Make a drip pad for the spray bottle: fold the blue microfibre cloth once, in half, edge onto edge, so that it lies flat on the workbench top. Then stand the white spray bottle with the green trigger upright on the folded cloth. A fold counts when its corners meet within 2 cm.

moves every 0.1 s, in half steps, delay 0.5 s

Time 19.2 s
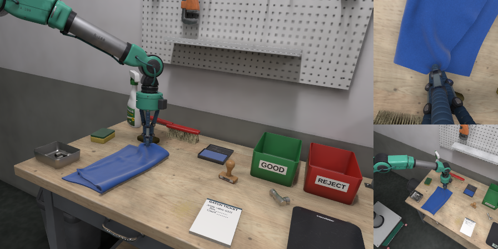C520 R468606479501600491415496448007e354487447

R461486514
R454482519500496500500
R458488517500494500500
R464496513499488502500
R469498511499482502500
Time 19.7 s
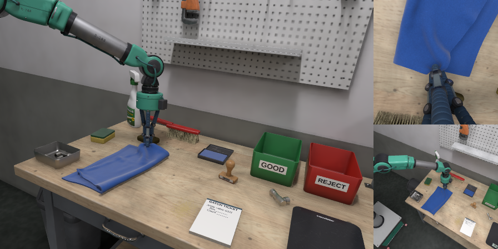C520 R468606479500600491415496448007e355488447

R475500510500482500500
R475502510500482500500
R476504508499480502500
R480510508499482502500
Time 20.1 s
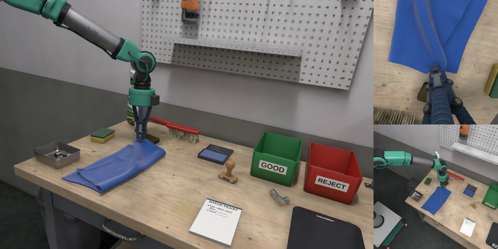C520 R460604483501600491416496446007e350477449

R483518507502488501500
R486524506502494501500
R491532504
R494530504500500500515
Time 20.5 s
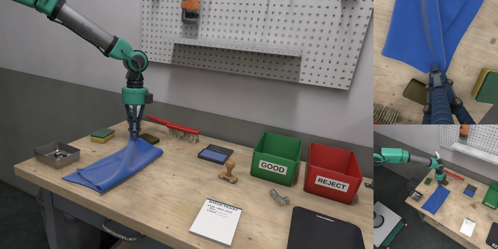C520 R453604485502600491424496435007e346471450

hold
R498500499500500500525
R500496500
R500494500500500500528
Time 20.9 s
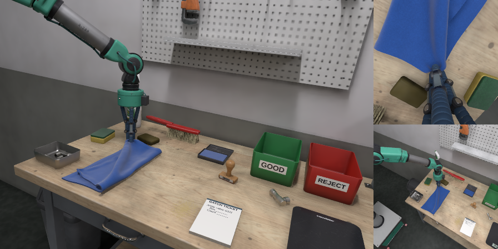C520 R450608487502600492431496428007e345470451

R500488500
R498478499
R494466490
R489452477
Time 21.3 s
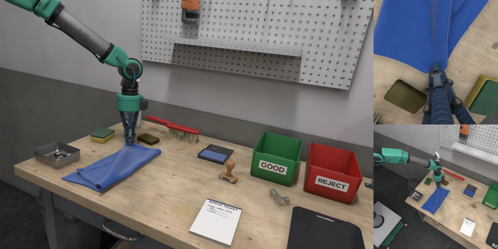C520 R449611487502600491431495428007e345472452

R482444461501506498500
R474450446503514499500
R467468432504522500500
R464484421505530498500
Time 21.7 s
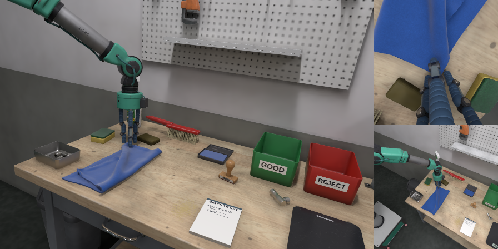C520 R449609487502600491431495428035e345471452

R460496416506536496500
R458496416508536497500
R459498414507536499500
R459500414505536498500
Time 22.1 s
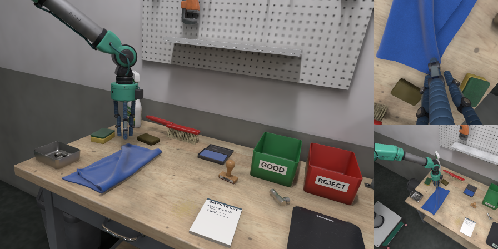C520 R445598479503600492427497431035e340458446

R460502415505536498500
R460506416505532498500
R461516417503520499500
R462522425500508500500
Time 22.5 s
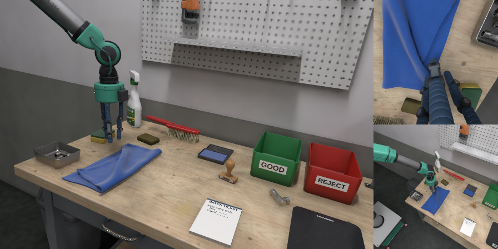C520 R436596461505600497413503452035e334446435

R470520440
R482516460
R489508481
hold
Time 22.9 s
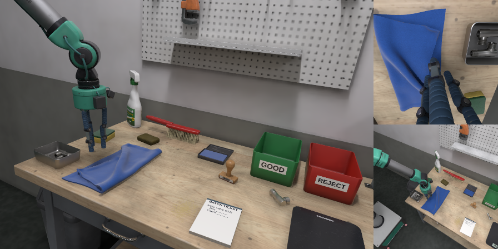C520 R427597442506600501403506477035e329439424

R500498500500500500500
hold
hold
R501508498500506500500
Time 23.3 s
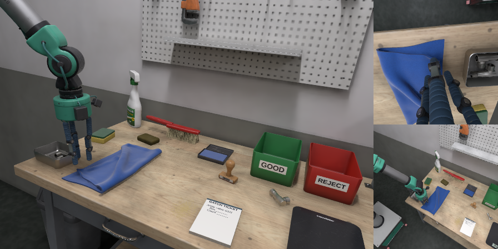C520 R421601430507600502402507480035e327437417

R503516499500512500500
R503522499500514500500
R502520501500514500500
R502520501500510500500
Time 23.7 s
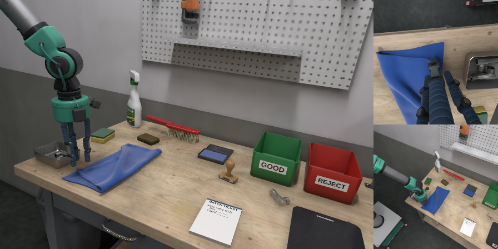C520 R420602428507600501402507480035e327437417

R503522499
R500522500
R500520500500500500491
R502512501
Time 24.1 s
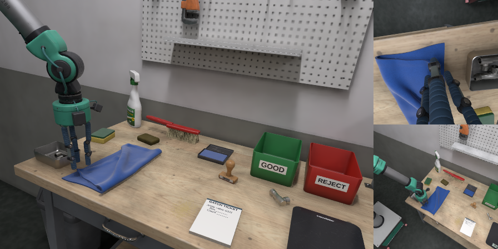C520 R421605428506600501401507487035e328439417

R503504499499500497482
R504498500
R506498501502500496491
R511500501
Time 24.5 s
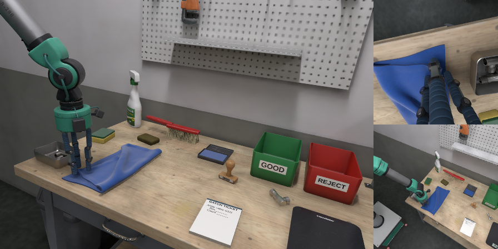C520 R421609428506600501401506492035e330442417

R509500500499500497500
R509500500
R506500501
R506500501
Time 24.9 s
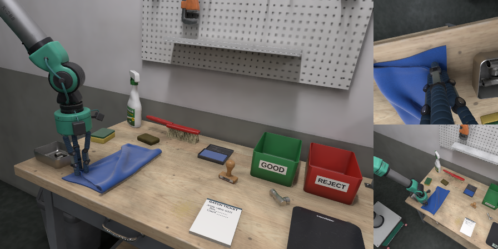C520 R422612428507600500401507492017e331443418

R504498500
R497488496
R493476492
R490470493
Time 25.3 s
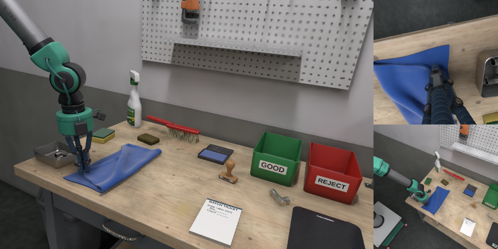C520 R424612428509600500401509492008e332444418

R492472494
R494484495
hold
hold
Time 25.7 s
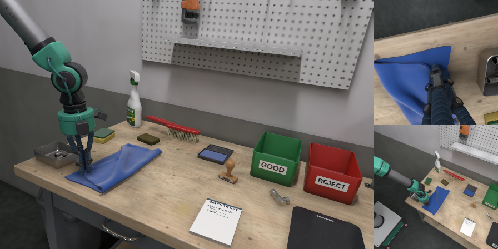C520 R425611428509600500401509492008e331443417

hold
hold
R485488490
R471480483500498500500
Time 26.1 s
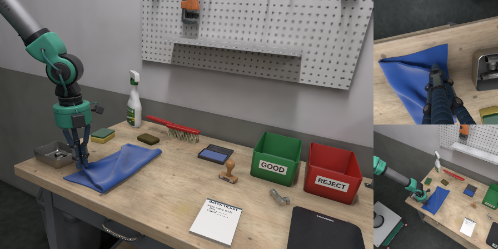C520 R423605427509600501401509492008e328439416

R473482482500490500500
R484494487500484500500
R489504490501482503500
R488502492501480503500
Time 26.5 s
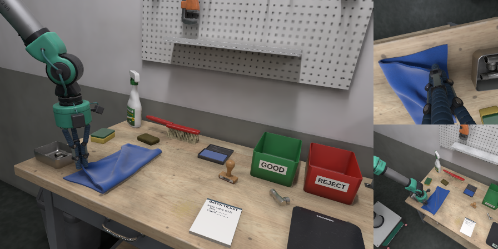C520 R422605427509600500401509492008e328439416

R490506493500482500500
R490512493500484500500
R489520495500490500500
R492530498
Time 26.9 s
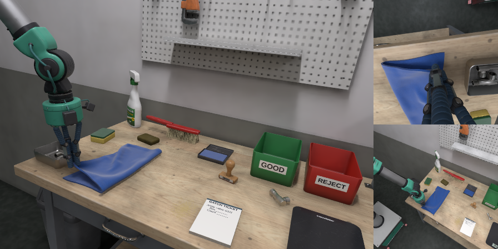C520 R417603423509600501402509483008e325435414

R493532501
R496528503500500500514
R497516501
R500504500500500500524
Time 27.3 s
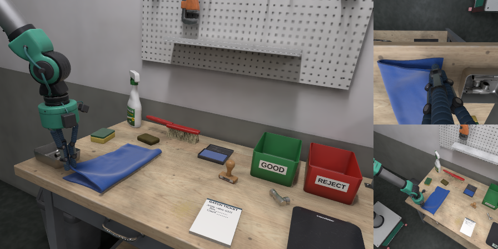C520 R415605421508600503405509471008e325435413

R500494500
R500492500500500500517
R500488500
R498482499
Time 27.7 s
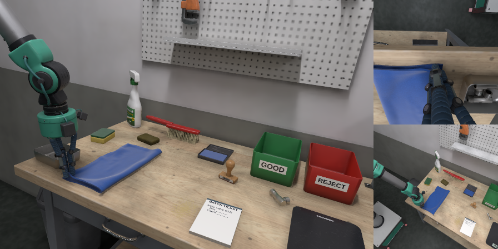C520 R414612422508600503405508470008e327439413

R500470500
R500458500
R500454500
R500460500
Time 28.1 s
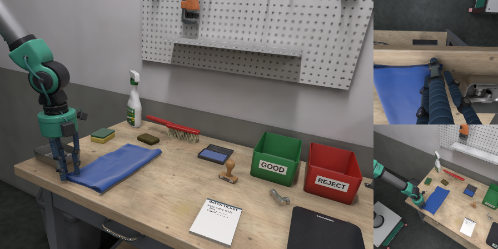C520 R414610422508600503405509470035e327439413

R500478500500500500500
hold
hold
hold
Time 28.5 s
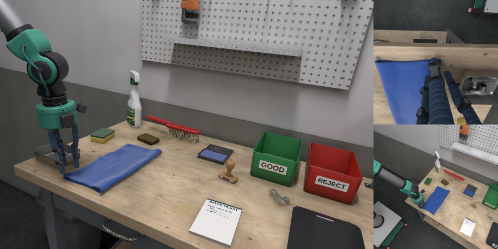C520 R414603422509600503405509470035e324435413

R498486517500494496500
R498472539498486490504
R495456558496478487500
R497448572496472482506
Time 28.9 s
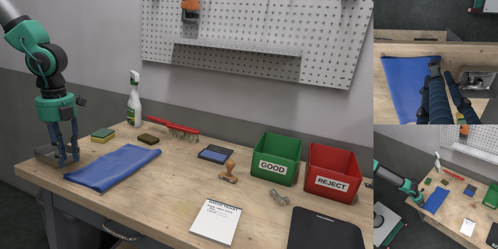C520 R414599422509600503405509470035e321431413

R496444579497470480500
R496442583497470480504
R497442581497470480500
R496442583498470481503
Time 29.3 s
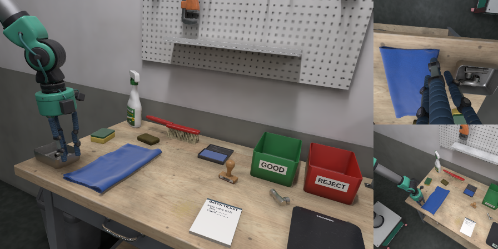C520 R414595427513599503408513463035e319429414

R496444583498470481500
R499448585497468480500
R501454586497468480500
R505456588498470481505
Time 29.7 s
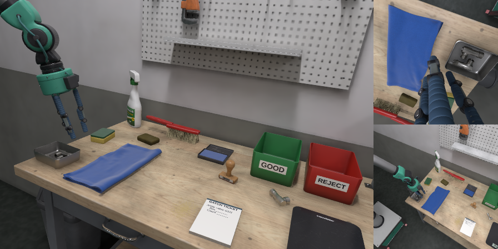C520 R413583445527596504422524443044e307421422

R506460589498470481500
R509462592497470480500
R511466598497474483500
R515470602499476484500
